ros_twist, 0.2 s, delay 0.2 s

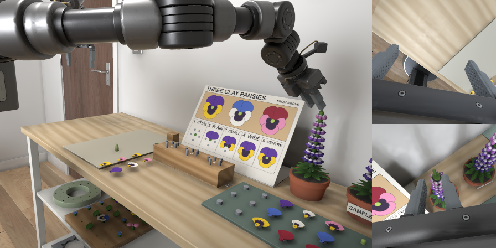R 629 -784 281, 61 -40 -68, -55 -84 0, 25. L 583 213 316, 0 0 -100, 34 -94 0, 110. Base. Camera -183 -893 399, 81 53 -26, 56 -82 6

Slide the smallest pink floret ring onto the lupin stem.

right_twist: {linear: {x: 0.005, y: 0.237, z: -0.069}, angular: {x: 0.01, y: 0.02, z: 0.26}}
right_gripper: {position: 0.028}
left_twist: {linear: {x: 0.000, y: 0.000, z: 0.000}, angular: {x: 0.00, y: 0.00, z: 0.00}}
left_gripper: {position: 0.110}
cmd_vel: {linear: {x: 0.000, y: 0.000}, angular: {z: 0.00}}
